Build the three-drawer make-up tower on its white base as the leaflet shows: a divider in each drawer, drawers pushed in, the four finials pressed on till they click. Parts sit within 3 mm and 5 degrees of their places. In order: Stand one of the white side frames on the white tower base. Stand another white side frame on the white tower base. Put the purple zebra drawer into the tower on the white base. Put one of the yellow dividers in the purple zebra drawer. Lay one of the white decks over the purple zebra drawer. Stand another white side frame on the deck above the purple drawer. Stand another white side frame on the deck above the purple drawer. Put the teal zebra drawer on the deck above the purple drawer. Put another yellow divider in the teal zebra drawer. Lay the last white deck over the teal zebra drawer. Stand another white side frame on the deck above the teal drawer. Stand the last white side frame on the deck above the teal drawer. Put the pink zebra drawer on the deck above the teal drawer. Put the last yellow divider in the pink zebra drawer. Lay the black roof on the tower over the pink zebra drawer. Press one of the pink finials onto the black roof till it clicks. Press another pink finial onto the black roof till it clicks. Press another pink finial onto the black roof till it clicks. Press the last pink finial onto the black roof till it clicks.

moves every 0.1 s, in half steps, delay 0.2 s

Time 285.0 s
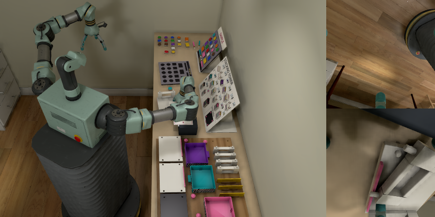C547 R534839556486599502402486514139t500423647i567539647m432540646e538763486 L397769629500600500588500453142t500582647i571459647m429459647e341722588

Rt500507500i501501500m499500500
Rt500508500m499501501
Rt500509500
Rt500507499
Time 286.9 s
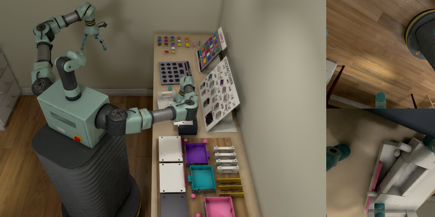C547 R534838556486599502402486513112t500449648i563530648m437534648e538763486 L397769629500600500588500453142t500582647i571459647m429459647e341722588

hold
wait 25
R504494498
R504486498
R504474498
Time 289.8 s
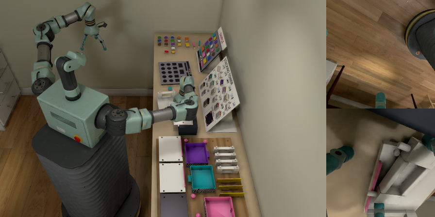C547 R533839556486599502402485513110t500452648i563529648m437533648e538763486 L397769629500600500588500453142t500582647i571459647m429459647e341722588

R504464498
R503468499
R499480497
hold
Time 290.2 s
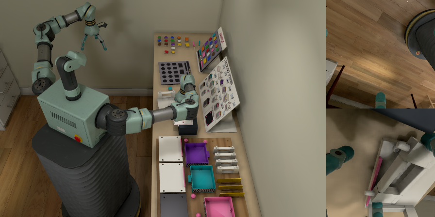C547 R534835556486599502402486514108t500452648i563528648m437529648e538761486 L397769630500600500588500453142t500582647i571459647m429459647e341722588

hold
R498496499
hold
hold
hold
R498496499
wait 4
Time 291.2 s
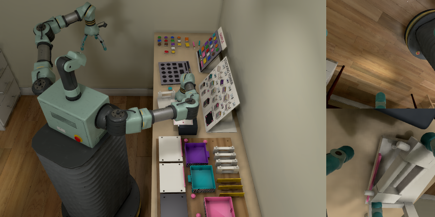C547 R534833556486599502402486514108t500452648i563528648m437528648e539760486 L397769629500600500588500453142t500582647i571459647m429459647e341722588

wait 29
R494494499500500493500
R491490499497500485500
R486482501497500473500
R483478502496500463500
R478476501495500456500
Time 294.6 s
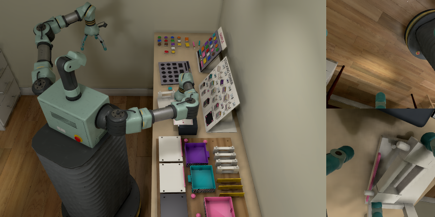C547 R534833557492600501401491514108t500452648i563528648m437528648e539759486 L397769629500600500588500453142t500582647i571459647m429459647e341722588

R478474501495500453500
R477476503495500453500
R477478503495500453500
R476482502494500455500
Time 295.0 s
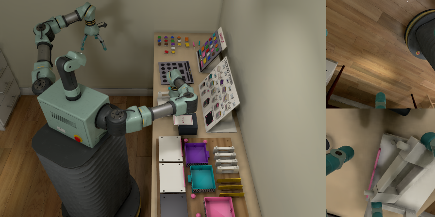C547 R531829557518598498403518514108t500452648i563528648m437528648e537754490 L397769629500600500588500453142t500582647i571459647m429459647e341722588

R476482502494500455500
R476484502495500453500
R476486502495500453500
R476490502495500453500
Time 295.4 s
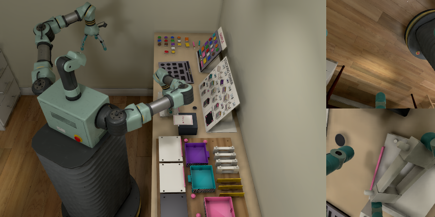C547 R528826558544590495411544513108t500452648i563528648m437528648e532749500 L397769630500600500588500453142t500582647i571459647m429459647e341722588

R474492501495500453500
R473494503495500453500e422486580
R473494503495500453500e407486585
R476496502493500452500
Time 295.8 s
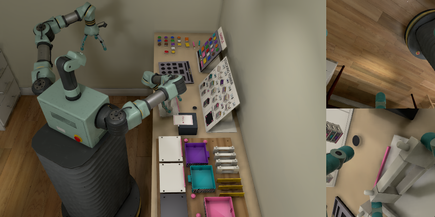C547 R524824558568573493428568511108t500452648i563528648m437528648e523746512 L397769630500600500588500453142t500582647i571459647m429459647e341722588

R476498502492500454500
R477502500493500457500
R478502501495500460500
R484500500497500468500
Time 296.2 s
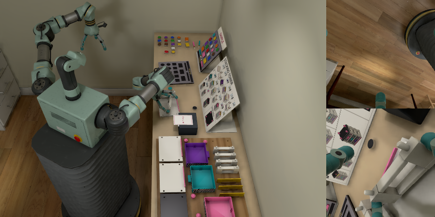C547 R520823559586550490450586507108t500452648i563528648m437528648e507744526 L397769630500600500588500453142t500582647i571459647m429459647e341722588

R487500499498500476500
hold
hold
hold
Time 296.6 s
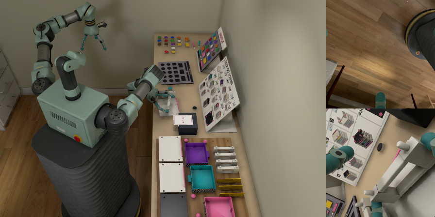C547 R517823560594533489467594505108t500452648i563528648m437528648e494748533 L397769630500600500588500453142t500582647i571459647m429459647e341722588

hold
hold
hold
R502498497
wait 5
